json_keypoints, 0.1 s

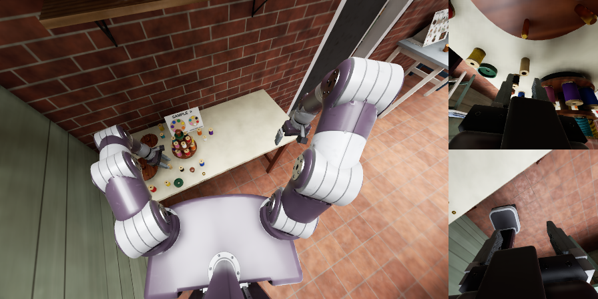R 385 -340 1132, 0 0 -100, 0 -100 0, 94. L 456 301 870, -3 -44 -90, 100 -7 0, 40. Base. Camera 10 -6 1740, 51 -5 -86, -10 -100 0
{"right": {"points": [385.1, -339.5, 1252.0, 384.9, -282.5, 1132.0, 384.9, -396.5, 1132.0]}, "left": {"points": [459.8, 354.0, 977.5, 486.2, 298.8, 869.9, 425.8, 303.1, 869.9]}, "base": [0.0, 0.0, 0.000]}

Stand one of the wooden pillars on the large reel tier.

{"right": {"points": [385.4, -339.1, 1252.0, 385.1, -282.2, 1132.0, 385.1, -396.2, 1132.1]}, "left": {"points": [459.6, 354.2, 954.8, 486.0, 299.0, 847.3, 425.7, 303.4, 847.2]}}
